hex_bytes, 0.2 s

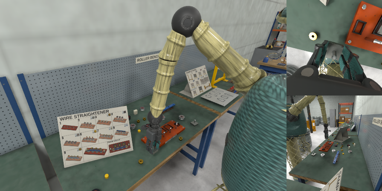R 71 727 697, -1 100 0, 76 0 65, 43. Base. Camera 808, 1 46 89, 100 -2 0

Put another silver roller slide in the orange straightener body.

8E39996E1800800800B0D800800800
